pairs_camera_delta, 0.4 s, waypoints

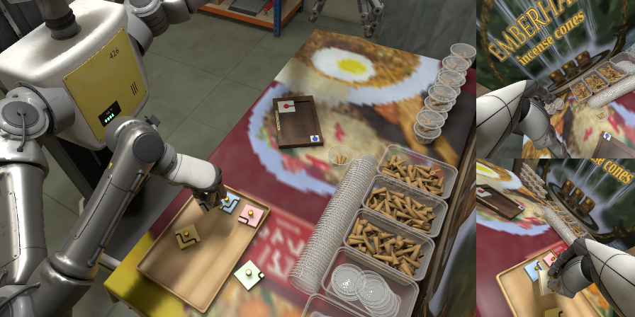R -69 84 794, 7 62 78, 99 6 -14, 3, tips 17 40 134, 26 60 136, 7 59 135, -11 47 60. L 215 -284 755, 8 62 78, -89 -31 33, 104, tips 9 10 133, 25 -112 135, 7 -113 135, -11 -113 131. Camera 754, -8 -62 -78

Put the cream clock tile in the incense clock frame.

R: position x=+95 y=-105 z=+74 rotation rx=+0.6 ry=+5.4 rz=+6.8 grip=-3 thumb thumb_x=+0 thumb_y=+10 thumb_z=-3 index index_x=-1 index_y=-6 index_z=-2 middle middle_x=+0 middle_y=-5 middle_z=-2 ring ring_x=+0 ring_y=+0 ring_z=+0 | L: position x=+1 y=-1 z=+1 rotation rx=-0.1 ry=+0.0 rz=+0.0
